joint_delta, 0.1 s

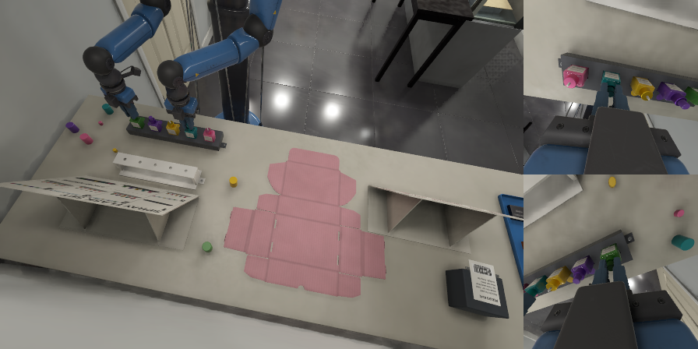R joints 8 -7 104 0 -96 7, 389 -258 102, 1 0 -100, -25 -97 0, 13. L joints -40 8 87 0 -94 40, 390 -43 102, 1 0 -100, 1 -100 0, 13. Torso joints 846. Base. Camera 892 282 827, -44 -3 -90, -18 98 6

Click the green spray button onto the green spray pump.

R500500502501494500494 L500499503501496500494 T499 B500500500
